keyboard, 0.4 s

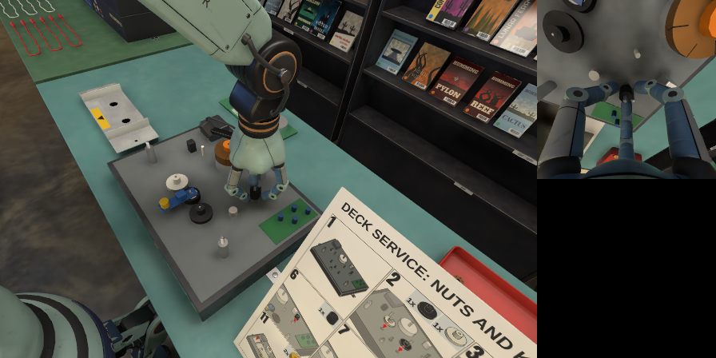R 1 416 340, 0 100 0, 78 1 63, 26, tips 0 -21 146, 18 10 146, -18 10 147. Base. Camera 1295, 5 75 66, 100 -6 0

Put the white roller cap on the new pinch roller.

> r7 w1
